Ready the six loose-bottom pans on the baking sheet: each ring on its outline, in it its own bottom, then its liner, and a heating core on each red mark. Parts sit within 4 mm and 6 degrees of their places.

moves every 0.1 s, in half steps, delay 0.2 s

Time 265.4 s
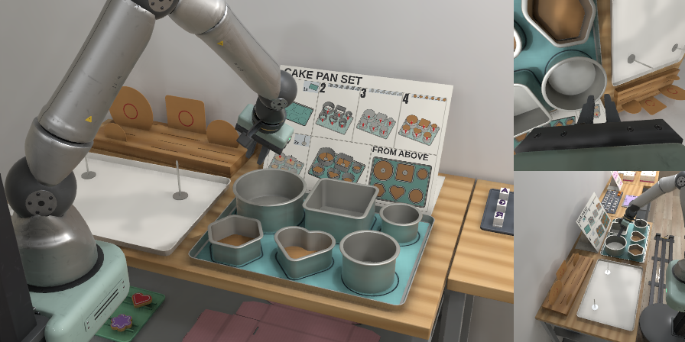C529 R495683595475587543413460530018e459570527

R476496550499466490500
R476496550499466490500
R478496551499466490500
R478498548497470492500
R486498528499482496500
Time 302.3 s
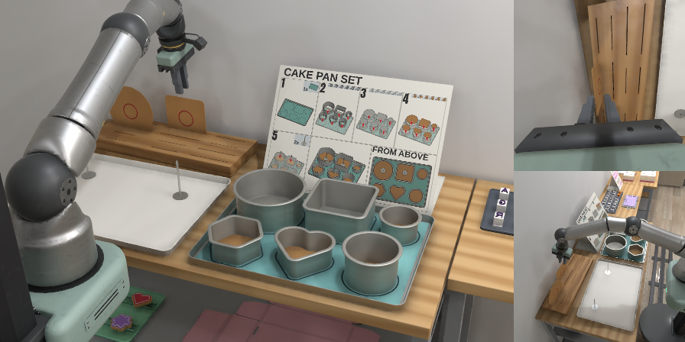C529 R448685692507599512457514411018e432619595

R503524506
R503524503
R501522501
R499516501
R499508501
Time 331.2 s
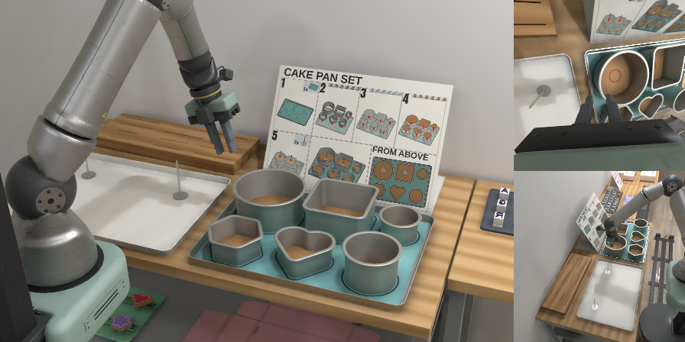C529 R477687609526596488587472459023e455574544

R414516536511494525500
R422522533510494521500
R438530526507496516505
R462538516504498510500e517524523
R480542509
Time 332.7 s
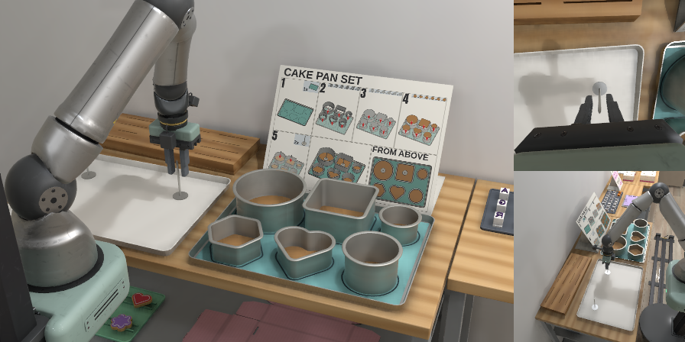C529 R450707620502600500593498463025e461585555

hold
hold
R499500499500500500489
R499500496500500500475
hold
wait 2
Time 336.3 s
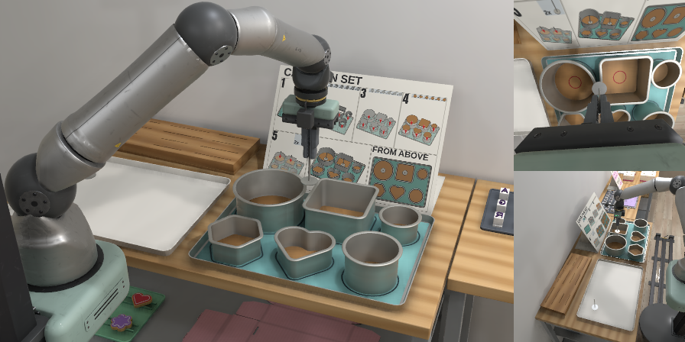C529 R531681588502600500593498463004e482590519

R544524481
R528536489
R517546491
R508550494e517526500
R504550499
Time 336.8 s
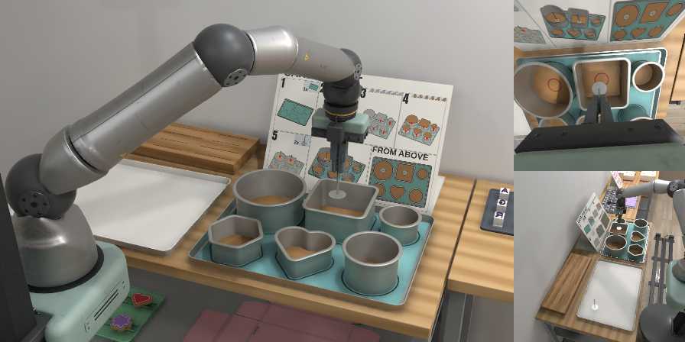C529 R542691582502600500593498463004e487597518

R501546501
R500544503
R500532503
R500520500
R500508500
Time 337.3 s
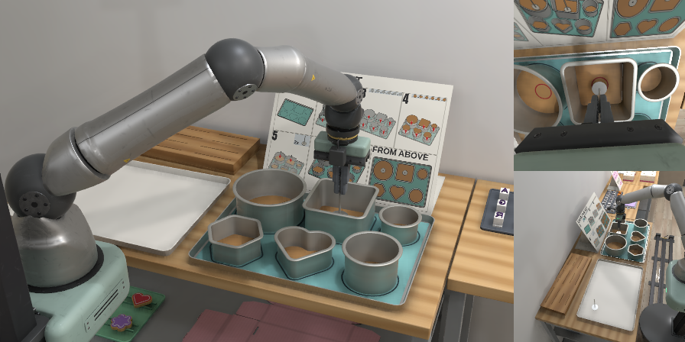C529 R543702583502600500593498463004e490603520

R500502500
hold
hold
R500504497
R500508497
R501508499
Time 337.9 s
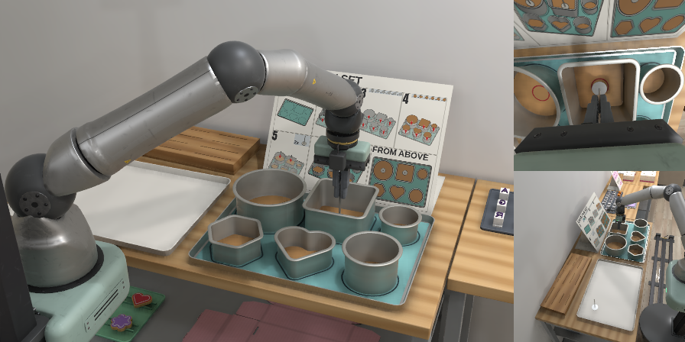C529 R543703583502600500593498463004e491604520

R501506501
R501504501
R501502499
hold
hold
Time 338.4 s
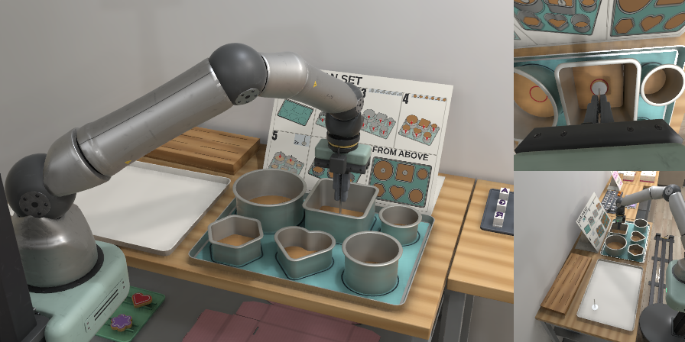C529 R543705582502600500593498463004e491605520

hold
R500502500500500500515
R500502500500500500505
hold
hold
R500500500500500500508
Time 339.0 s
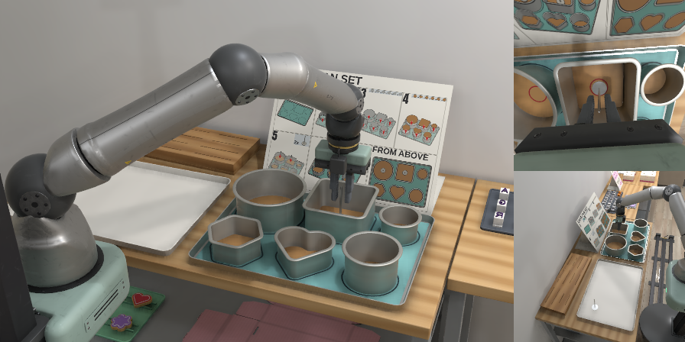C529 R543705582502600500593498463008e491605520

hold
hold
hold
R500494500500500500504
R499486501
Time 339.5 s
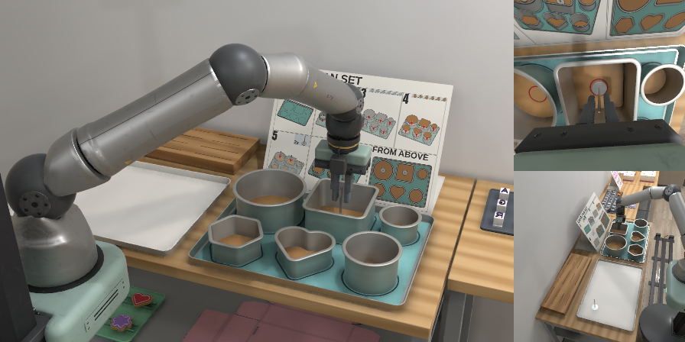C529 R543705582502600500593498463020e491605520

R499476501500500500503
R500466500e494486492
R500462500
R497464500
R493466501
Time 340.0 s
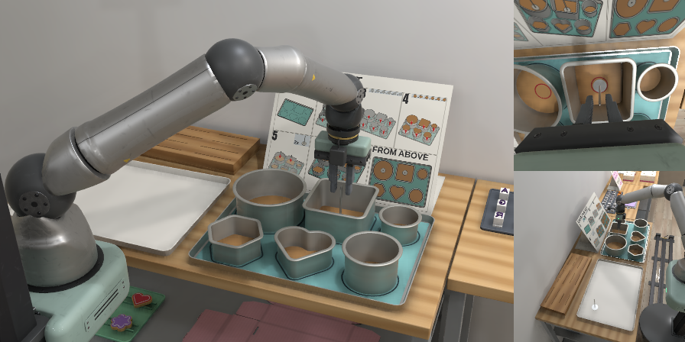C529 R543698582502600500593498463023e490602519

R490468504
R490474504500500500505
R490482504
R496490501
R499496501
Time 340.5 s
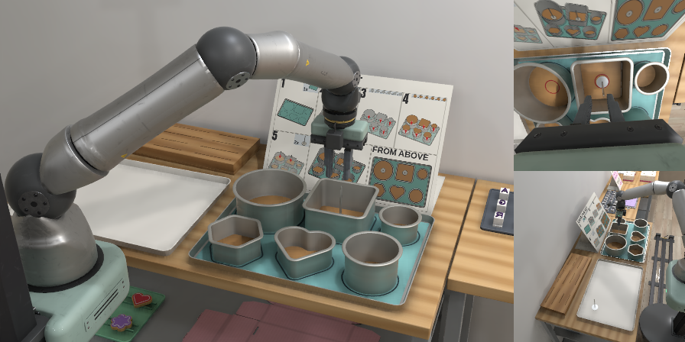C529 R541690583502600500593498463028e487597518

hold
hold
R500500500500500500503
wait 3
R500500500500500500503
R500500500500500500503
R500500500500500500494
hold
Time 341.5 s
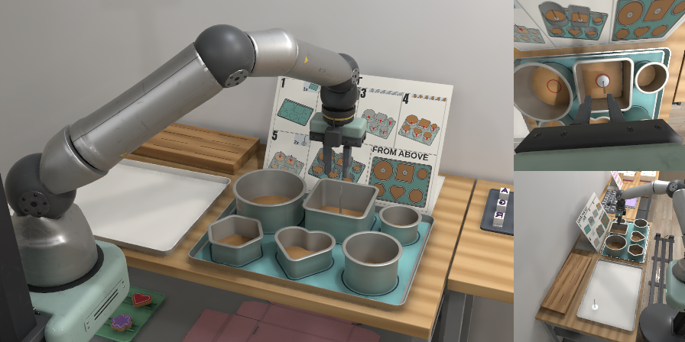C529 R540689583502600500593498463031e487596518

hold
R489500506
R473500513
R455500520e487484504
R439500527
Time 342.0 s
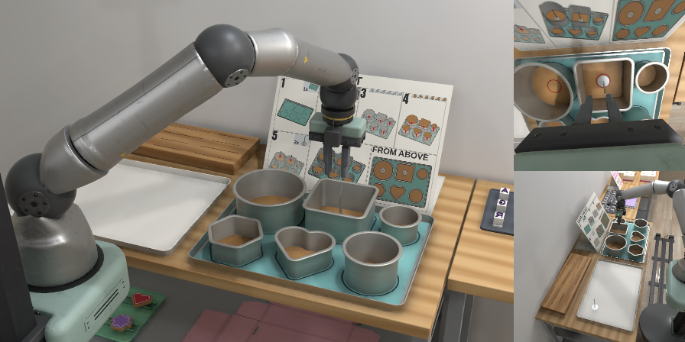C529 R539689584502600500593498463025e486595519

R422500533
R411498539e475468517
R410498540
R410498540
R411500539
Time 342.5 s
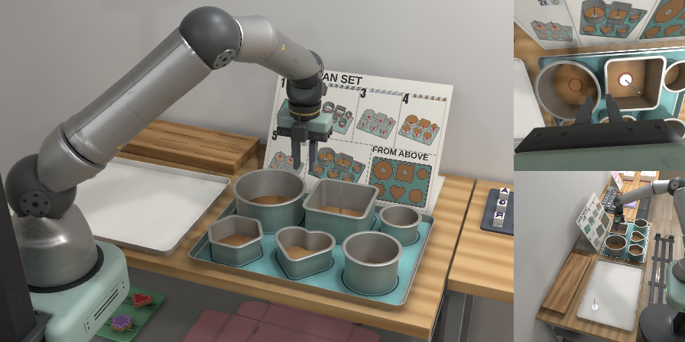C529 R516689594503600500593498463025e479587523

R413504537e477484526
R413506537
R410504537
R408500539
R408496539e473488533
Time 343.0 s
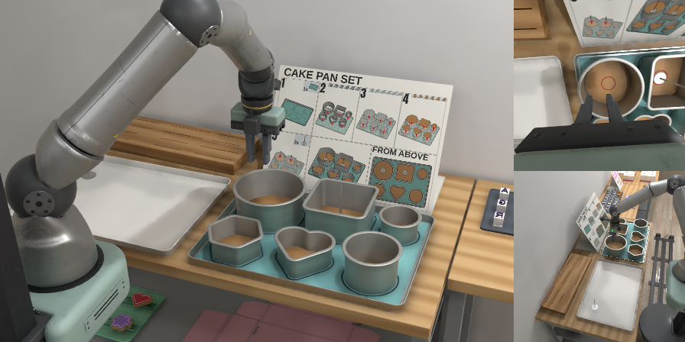C529 R494690604503600500593498463025e471581531

R411494539
R414494539
R415496540
R414498539e476498538
R414498541
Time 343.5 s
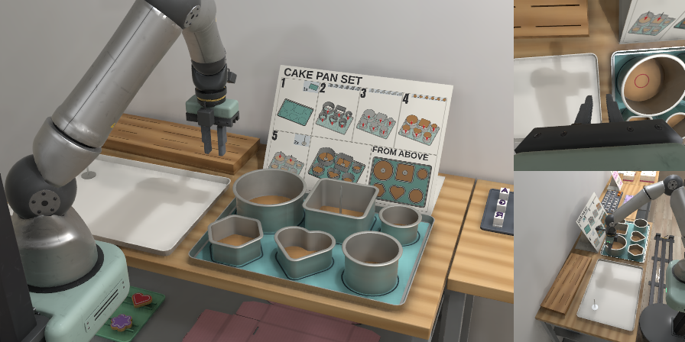C529 R468689615503600500593498463025e462578541

R413498543
R413498543
R413500540e473508544
R411502539
R410500540500500500500
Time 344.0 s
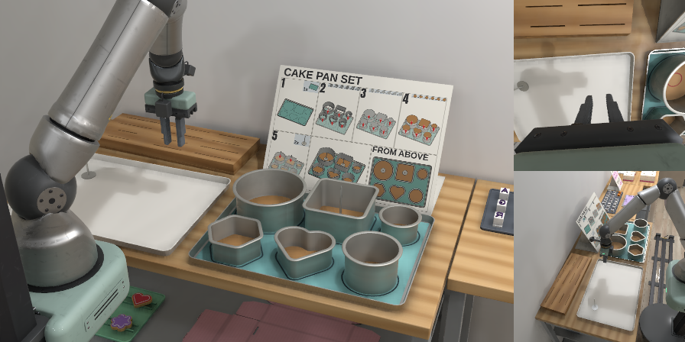C529 R444688626502600500593498463025e455579553

R408496539
R410496537e466514543
R411498536
R411500536
R410500537
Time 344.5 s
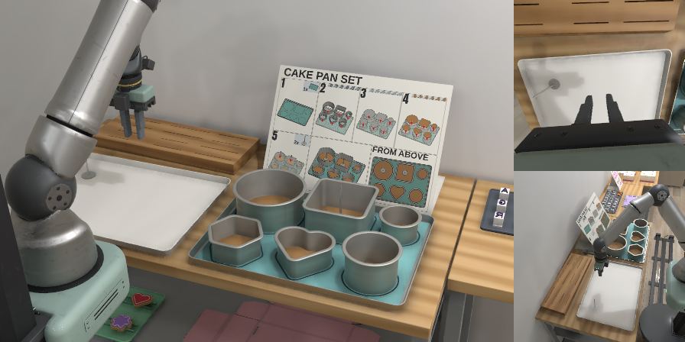C529 R419688637503600500593497463025e444582565

R410504540
R415510537e461528548
R424518531
R446534523
R466546511
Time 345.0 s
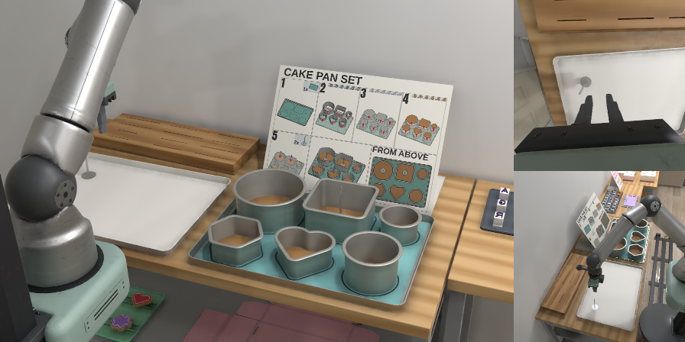C529 R392690648503600499593497463025e432588578

R483544506
R492538503
R497534500
R503534497
R504528499e506516508
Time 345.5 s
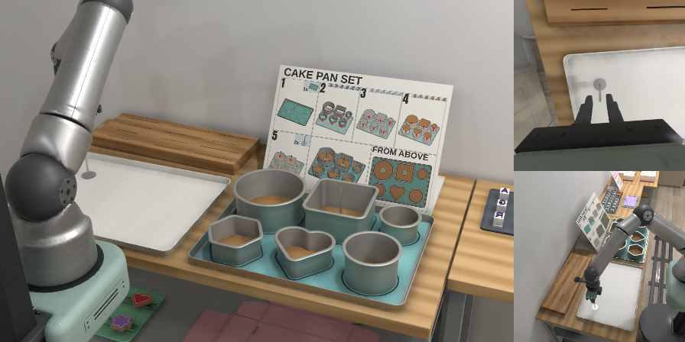C529 R387701649503600500593498463025e428595584

R500522500
R500512500
hold
hold
R500500497500500500489
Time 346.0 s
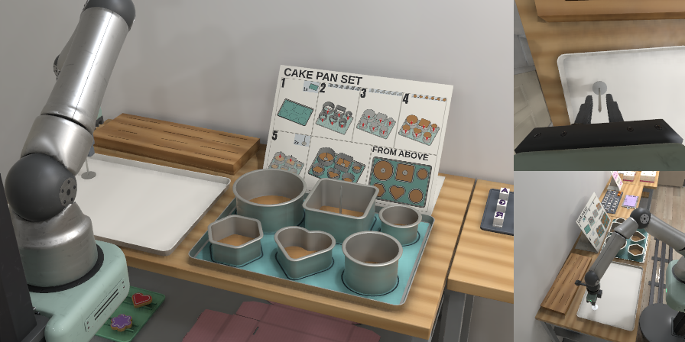C529 R388707649502600500593498463025e429597586

R501498496500500500475
hold
hold
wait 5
R500488500
R500476500
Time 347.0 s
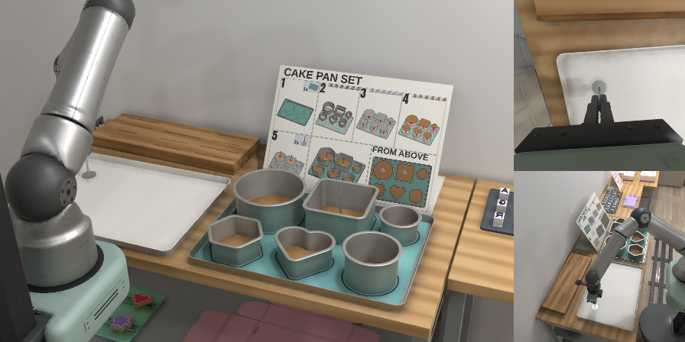C529 R388706649502600500593498463004e429597585

R504466499
R514462497
R528464489
R541468481
R558466473e538472462
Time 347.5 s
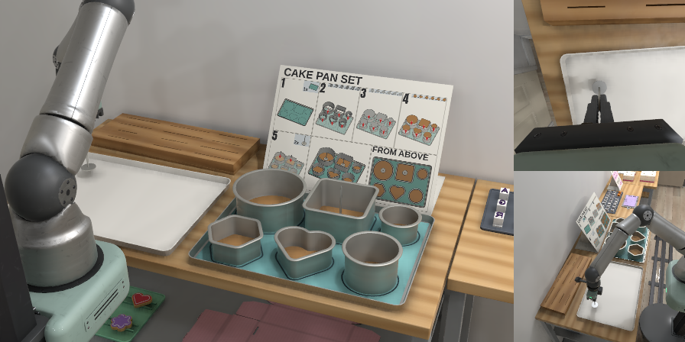C529 R391698647502600500593498463004e431591581

R571460469
R578460467
R579462466
R582468466
R585476463e539478449
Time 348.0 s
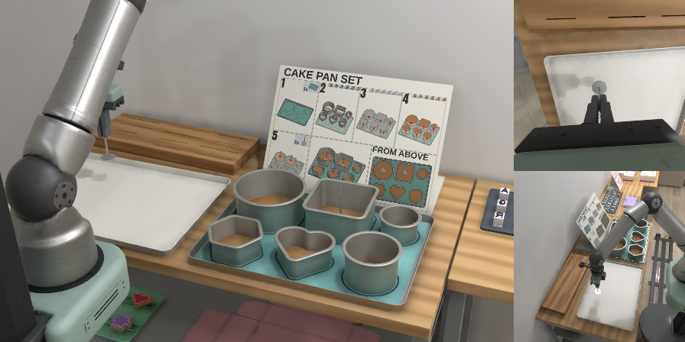C529 R408688640502600500593498463004e441582567

R587484460
R589490459
R589494456
R587496457e531490449
R587498457
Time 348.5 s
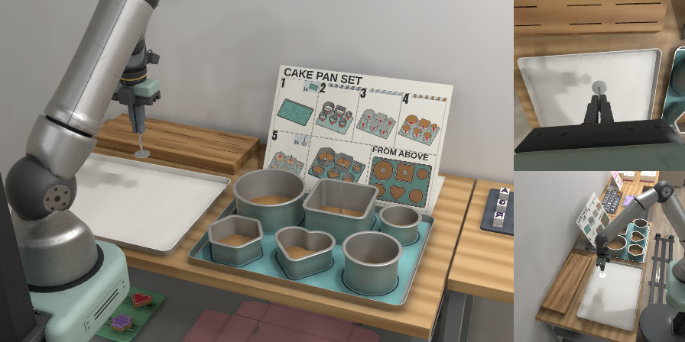C529 R435683628502600500593498463004e451576552

R589500459
R592500461
R592500461e532502459
R589498461
R586494459
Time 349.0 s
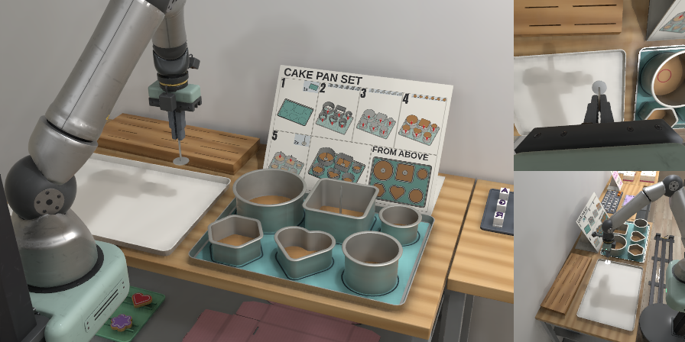C529 R457683618502600500593498463004e459575540

R585494460
R586496461e527508465
R586500461
R586500459
R578502461
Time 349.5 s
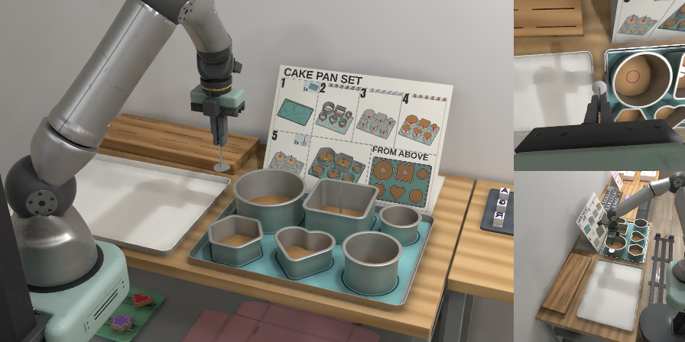C529 R484682605502600500593498463004e466576529

R569504467
R558512476e525520483
R545522483
R528536489
R516546493
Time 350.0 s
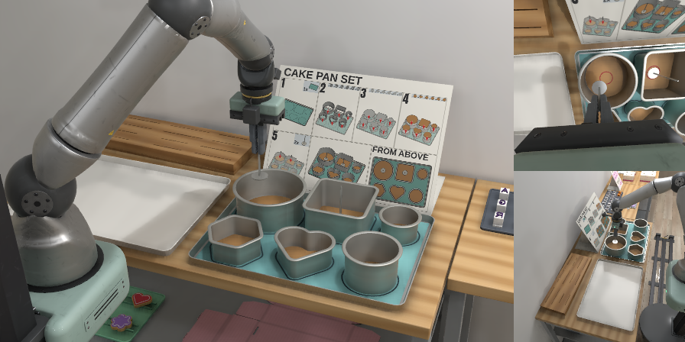C529 R501684598502600500593498463004e473581524

R506552497
R500552497
R501550499
R503546500
R501536499e517520506
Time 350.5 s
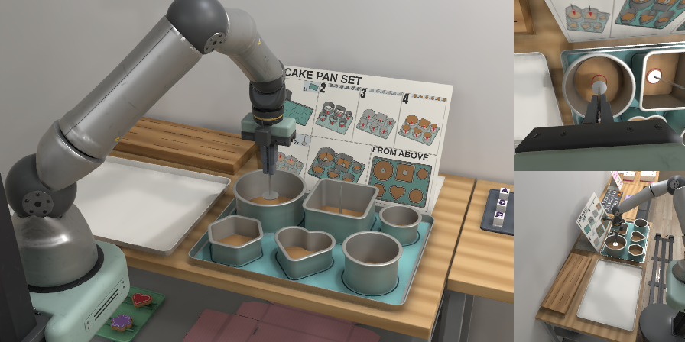C529 R504697596502600500593498463004e478587527

R497522500
R497510500
R499504501
hold
hold
